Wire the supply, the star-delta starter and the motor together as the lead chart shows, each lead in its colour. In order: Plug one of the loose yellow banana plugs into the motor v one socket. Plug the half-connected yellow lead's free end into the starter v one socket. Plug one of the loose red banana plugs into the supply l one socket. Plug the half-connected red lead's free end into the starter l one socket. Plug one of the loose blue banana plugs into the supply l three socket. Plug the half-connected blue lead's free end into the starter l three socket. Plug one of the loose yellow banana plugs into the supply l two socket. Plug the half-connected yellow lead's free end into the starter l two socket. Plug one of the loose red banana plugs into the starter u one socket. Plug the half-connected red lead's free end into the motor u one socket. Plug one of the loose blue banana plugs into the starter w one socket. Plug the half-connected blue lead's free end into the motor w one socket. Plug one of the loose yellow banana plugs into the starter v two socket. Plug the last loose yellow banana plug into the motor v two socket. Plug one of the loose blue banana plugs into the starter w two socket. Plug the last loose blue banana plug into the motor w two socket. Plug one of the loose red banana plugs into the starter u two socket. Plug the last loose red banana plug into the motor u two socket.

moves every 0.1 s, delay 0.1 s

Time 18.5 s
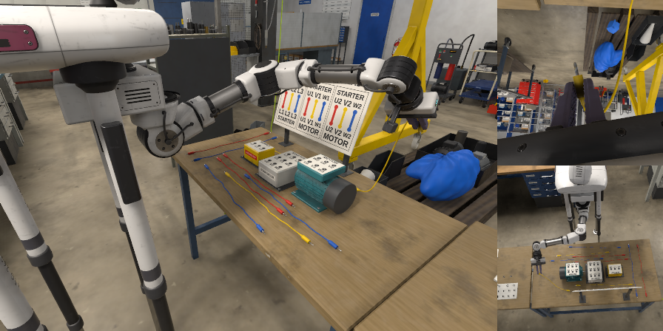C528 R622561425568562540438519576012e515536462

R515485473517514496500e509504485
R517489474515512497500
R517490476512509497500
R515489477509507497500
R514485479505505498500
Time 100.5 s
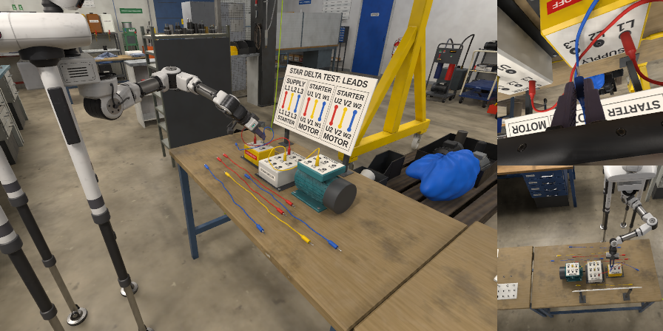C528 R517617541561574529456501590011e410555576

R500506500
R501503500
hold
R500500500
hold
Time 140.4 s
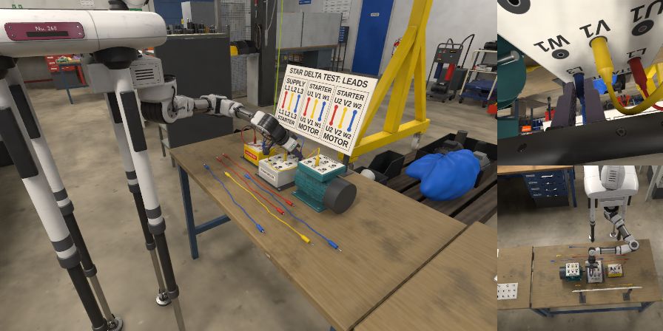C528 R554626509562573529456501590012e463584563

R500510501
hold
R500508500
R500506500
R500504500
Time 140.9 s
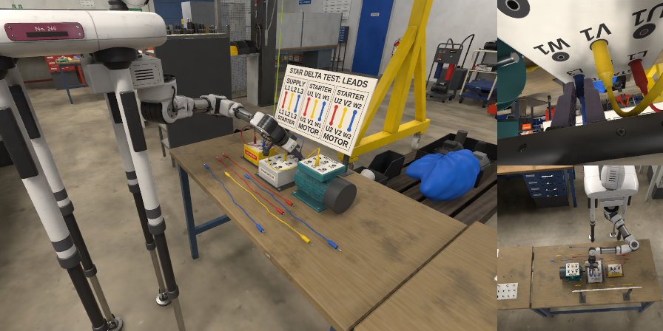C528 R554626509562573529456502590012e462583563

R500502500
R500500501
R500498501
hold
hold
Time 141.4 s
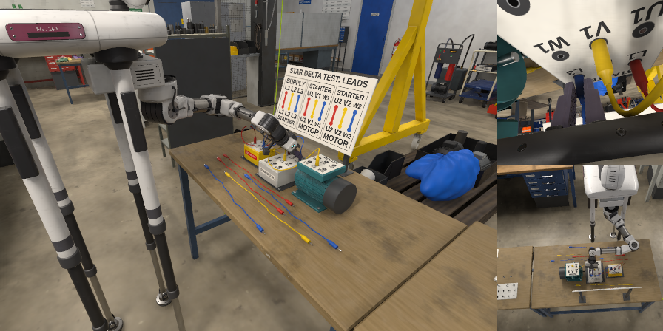C528 R554626509561574528456502590012e462583563

R500499500
hold
hold
R500499500501500500514
R500499501501500500509
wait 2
R500500499
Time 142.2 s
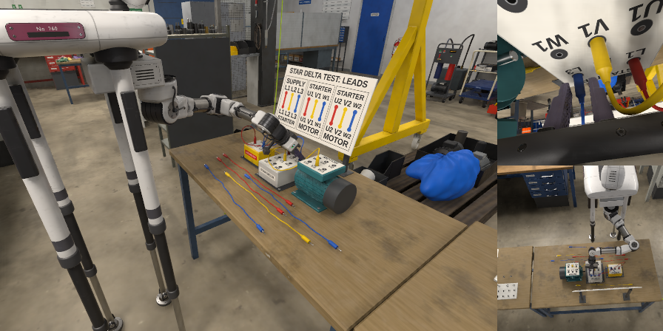C528 R554626509561574529456501590026e463583563

R498498499
R495493498
R491486497e498491503
R488478494
R483471492
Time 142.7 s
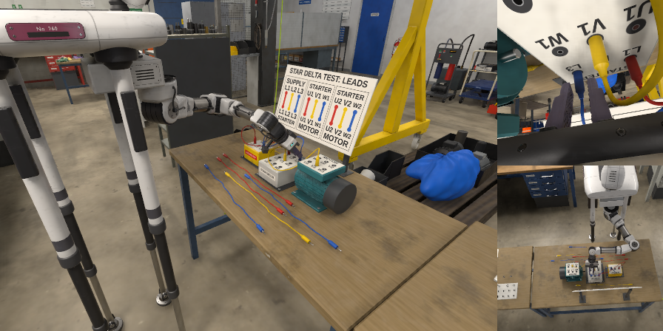C528 R552622508561574529456501590021e462580564

R479467490
R477463489e500483503
R477462492e499481503
R478462501e491481507
R478465513e479485512
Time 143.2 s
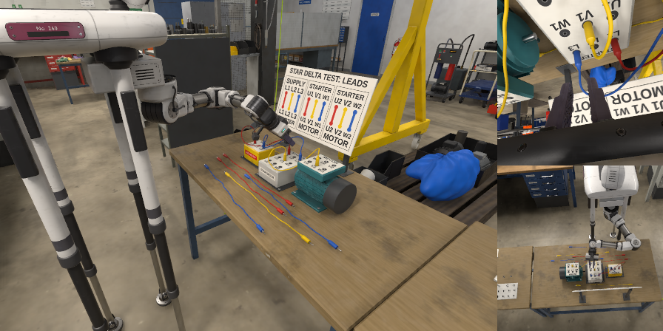C528 R541604504561574529456501590021e461572566

R477468528e464487516
R478473537
R480479539
R484485534
R490490525
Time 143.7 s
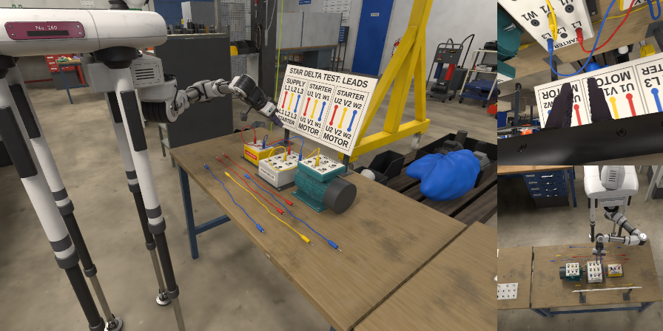C528 R530590519561574529456501590021e441569573

R494494516
hold
hold
hold
B497501500
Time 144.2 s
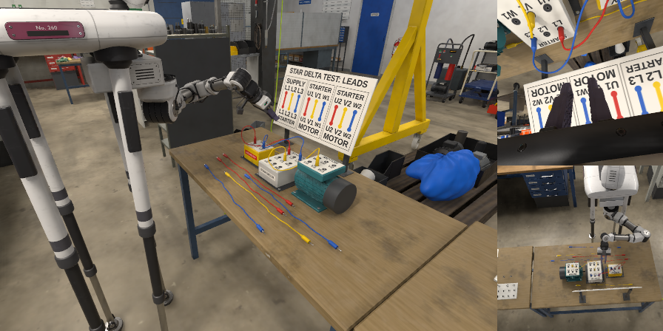C528 R528588524561574529456501590021e436570574

B486501500
B470501500
R498498499 B455502500
B446503500
B447503500
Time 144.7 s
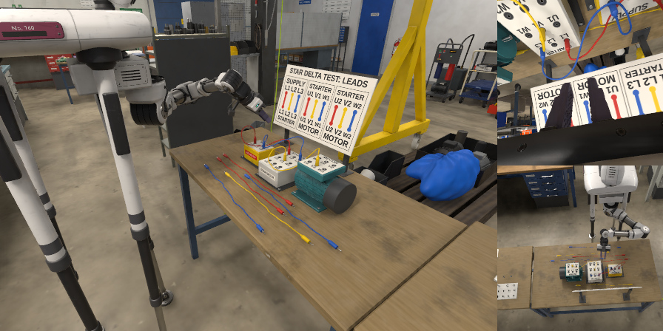C528 R514588516561574529456501590021e423570566

B455502500
B471501500
hold
R502502501499500500500
Re499498500
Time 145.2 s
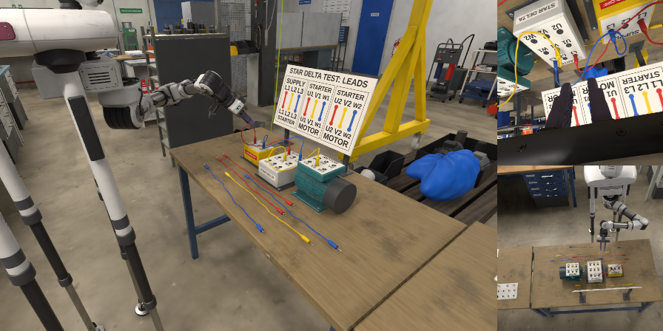C528 R503588510561574529456501590021e411570559

hold
hold
hold
hold
hold
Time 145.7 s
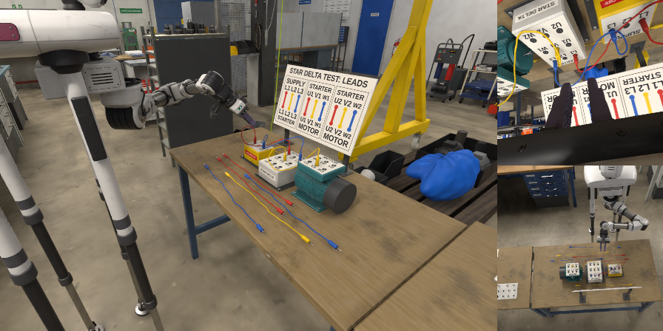C528 R504588510561574529456501590021e411569559

hold
R501502504501502502540
R502504510502504504540
R504506520504507507540
R505506529505511511531
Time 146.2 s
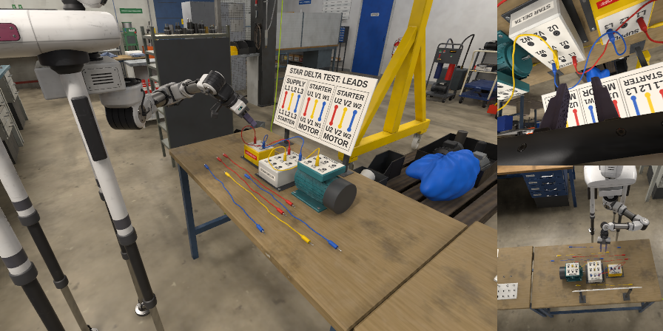C528 R504590514558576528461497592045e409569559

R505507542507515515500
R504508551509518518500
R501508558510519519500
R499506560511520520500e491479500
R498503559511521521500e495477500
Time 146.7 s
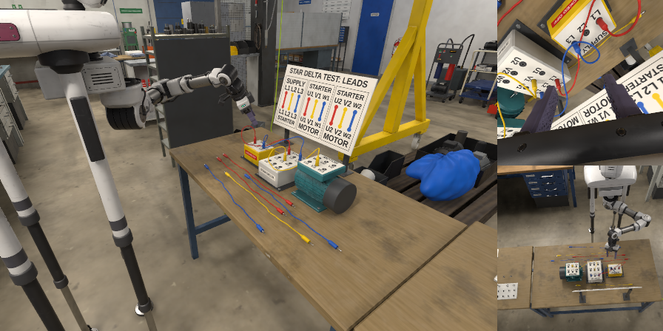C528 R506594539541588525494475597061e402563560

R498500557511521521500e503477499
R497500556511521521500e508480498
R497501555511521521500e512479497
R497503553511521521500e516480496
R498504551511521521500
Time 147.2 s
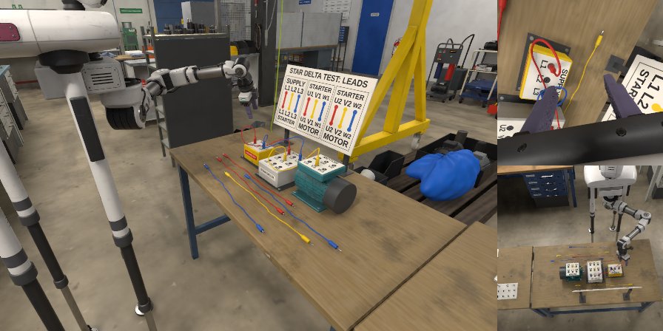C528 R505594567517593531540464584061e406553559

R499508547512521521500
R501513544512521521500
R505520538512522521500
R508527533511522521500
R512534527511521521500e531506494
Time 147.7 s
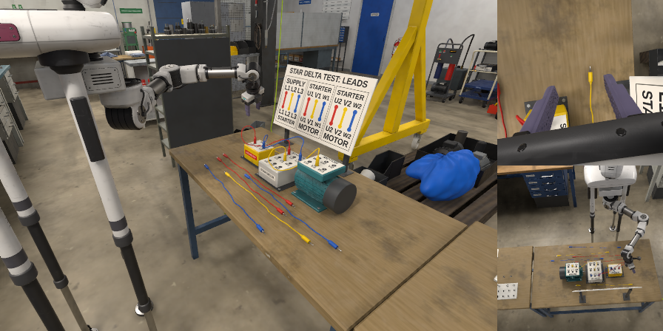C528 R506602589498589546579473555061e417550557

R515540522511520520500e532511493
R518546514511520519500e532516492
R519550508510518517500e532522491
R520548504508515514500e532522489
R519546501506511510500e529525489
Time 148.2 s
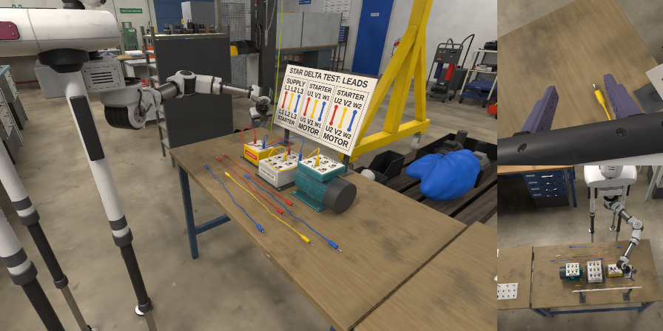C528 R514624596488578562597495525061e433558552

R516538499504507506500e523521490
R512529498502504503500
R507520498
R503513499
R501506499
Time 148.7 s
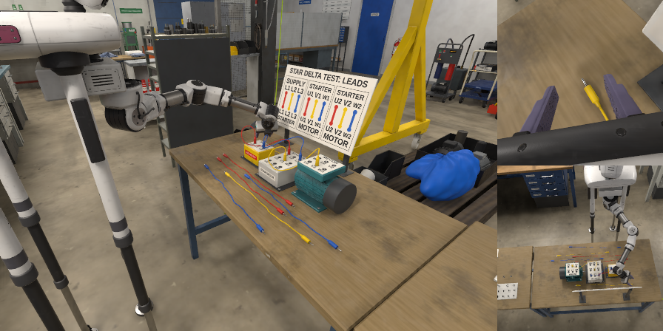C528 R519638596488574566598500518061e441566549

hold
hold
hold
R501502501500500500467
R502505501
R504510501
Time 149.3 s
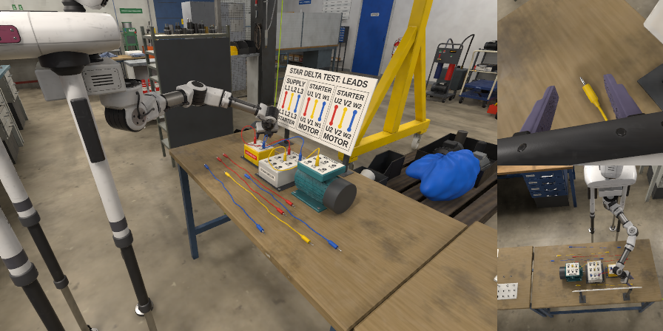C528 R520639596488575566598500518061e441567549

R506513500
R506515500
R506516501501499500500
R503514502
R502511501500500500500
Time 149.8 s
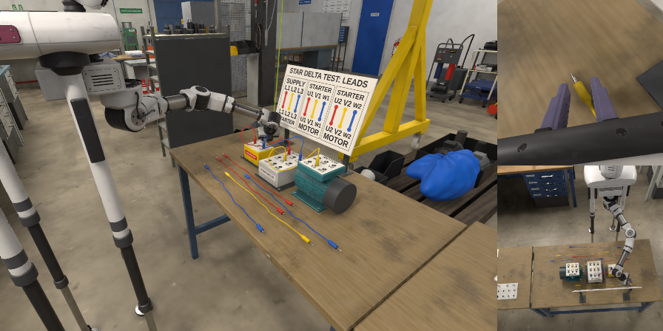C528 R522646597487574566598500519028e446573546

R499508500
R499505500
hold
hold
R500500500500500500472
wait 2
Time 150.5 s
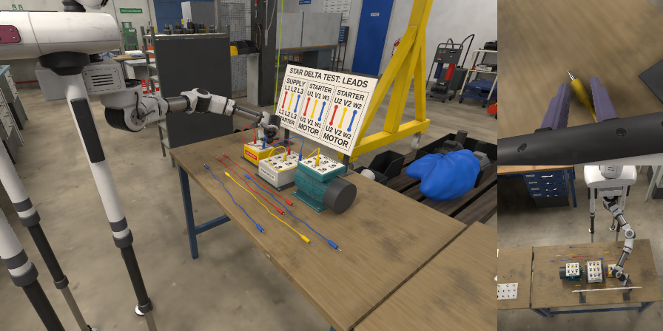C528 R522648597487574566598500519028e445574546

hold
hold
R500501500
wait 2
R500499500
R500496500
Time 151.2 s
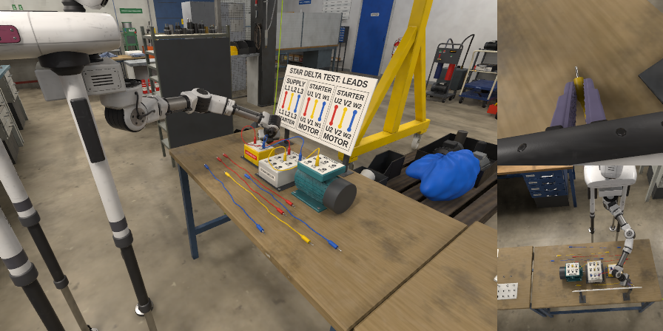C528 R522648597487574566598500519012e446574546

R499490501
R497484501
R493477501e490483507
R490471501e488477509
R486466501500499499500
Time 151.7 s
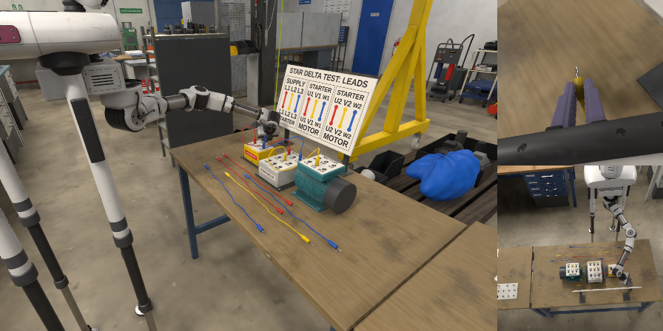C528 R520641597488574566598500519012e442567548

R484463501499498498500
R482459502497495495500
R481456504496492492500
R480455503494488487500
R479456502493484483500e466478510
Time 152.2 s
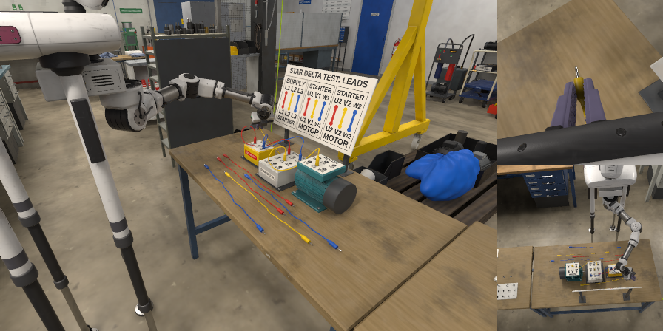C528 R512621598489578562596492526012e428556554

R479457501492482480500
R479458500491481479500
R480462500490480478500
R483463501490479478500
R485465502491480478500e466494503
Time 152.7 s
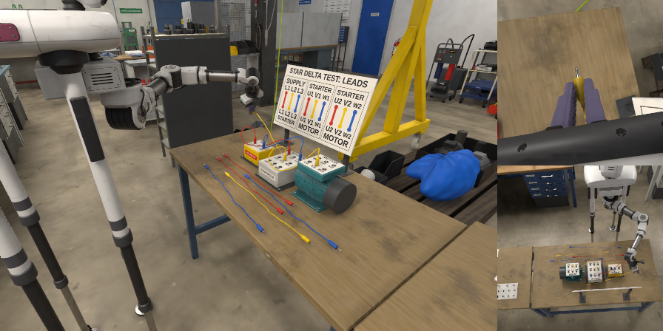C528 R502600598502588548575467558012e409550558

R487466502491480478500
R487468502491480477500
R487470502490480477500
R488472502491480477500
R489472502491480478500
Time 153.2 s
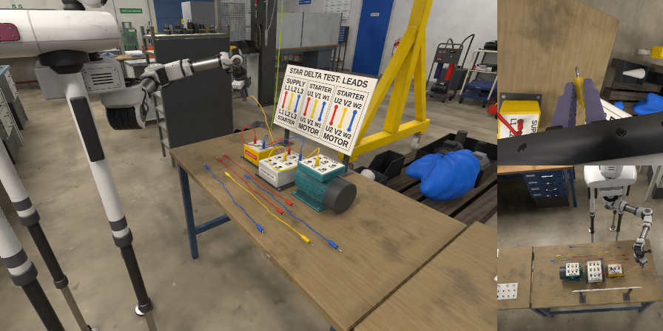C528 R495583599523590537533457584012e394551559

R489472502491480478500e474506499
R488471502490481478500e473506498
R487470503491481478500e472508497
R487469504491481478500e475508497
R487472507492482479500
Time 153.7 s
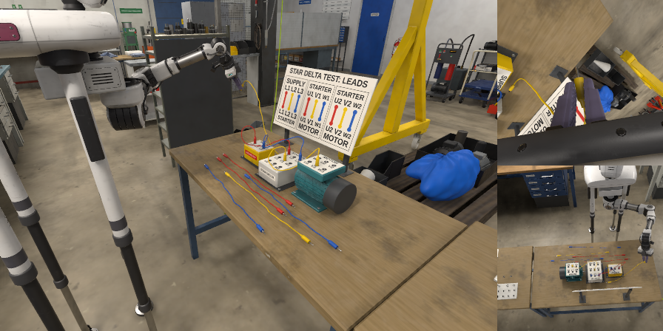C528 R489568600544583534487468594012e381554558

R487476509492483481500
R488482511493485483500
R490486512493486484500
R491489514495488486500
R491490515496490489500
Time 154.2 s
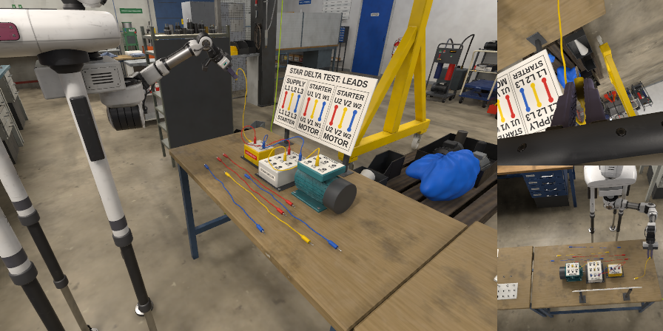C528 R483558605559571538454490588012e373560557

R490489516497493492500e493501498
R488487516498496495500
R488485516499498497500
R489485515
R493487510
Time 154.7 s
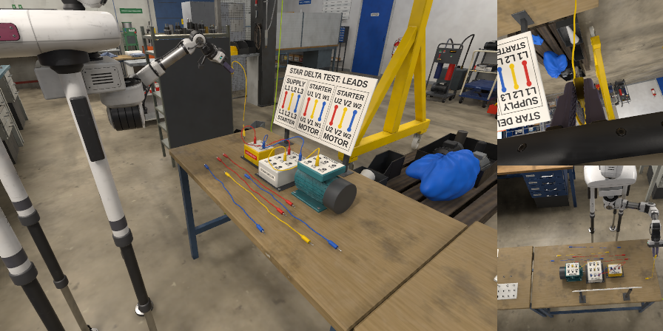C528 R477552613562567541446499584012e371559556

R497490504
R503494495
R508498488
R513503481e501497500
R515509477
